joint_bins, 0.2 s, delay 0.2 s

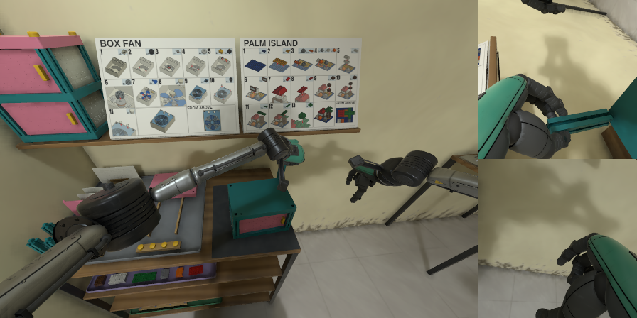R joints 88 94 -102 116 -127 50 -119, 439 -436 992, 3 6 -100, 92 -39 0, 44, tips 15 6 125, 15 87 125, 6 43 75, -10 40 66, -21 39 60. L joints 70 -4 -74 71 39 -51 -23, 547 -224 1046, 64 4 -77, -6 100 1, 14, tips 14 -32 124, 24 -61 125, 6 -61 125, -10 -43 56, -22 -42 51. Torso joints 352. Base. Head -6 36. Camera 102 -9 1422, 78 -9 -61, -11 -99 0

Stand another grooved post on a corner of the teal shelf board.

128 128 128 128 128 128 128 117 128 128 128 128 128 128 128 128 128 128 128 128 128 128 128 132 128 121 126 132 131 132 1 128 128 128 128 128 128 128 128 128 128 128 128 128 128 128 128 128 128 128 128 128
